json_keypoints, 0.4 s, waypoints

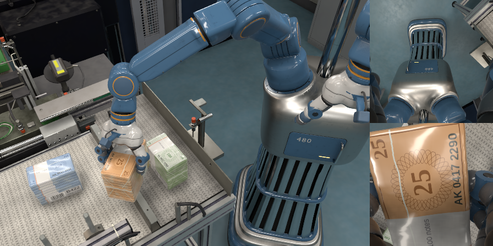R 504 -545 1081, 35 -5 -93, -22 -98 -3, 74, tips 0 -55 116, 14 39 117, -16 45 117. L 480 -70 1297, 0 0 -100, 0 -100 0, 115, tips 0 72 116, 15 -71 117, -15 -71 117. Camera 979 -264 1776, -67 -16 -73, -21 98 -2
{"right": {"points": [461.3, -539.7, 1192.7, 513.9, -499.5, 1082.1, 493.5, -591.4, 1079.1], "thumb": [0.0, -55.1, 116.3], "index": [14.4, 38.7, 116.8], "middle": [-16.1, 44.6, 117.1]}, "left": {"points": [480.0, -70.2, 1416.8, 479.8, -137.5, 1296.8, 479.8, -2.9, 1296.9], "thumb": [0.0, 72.0, 115.6], "index": [15.2, -70.6, 117.3], "middle": [-15.2, -70.6, 117.3]}}

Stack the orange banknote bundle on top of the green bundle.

{"right": {"points": [404.8, -527.3, 1205.2, 437.4, -475.6, 1094.6, 454.8, -553.0, 1092.0], "thumb": [0.0, -38.2, 115.7], "index": [16.4, 25.7, 114.8], "middle": [-14.2, 28.6, 115.1]}, "left": {"points": [479.1, -69.4, 1417.1, 479.1, -136.7, 1297.1, 479.1, -2.1, 1297.1]}}
